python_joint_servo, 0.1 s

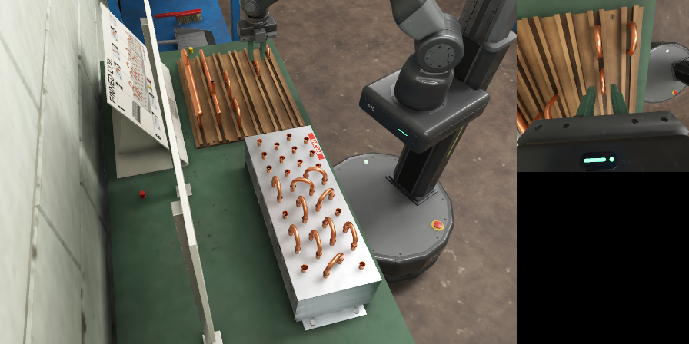R joints 46 45 87 0 48 -115, 361 -408 67, 0 0 -100, -93 36 0, 26. Torso joints 456. Base. Camera 1034 532 926, -37 -50 -78, -81 58 1
arm.servo_j([0.805, 0.781, 1.520, 0.001, 0.842, -2.013])
arm.gripper.move(0.026)
torso.move(0.456)
base.move(0.000, 0.000, 0.000)

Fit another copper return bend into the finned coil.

arm.servo_j([0.806, 0.786, 1.521, 0.001, 0.836, -2.013])
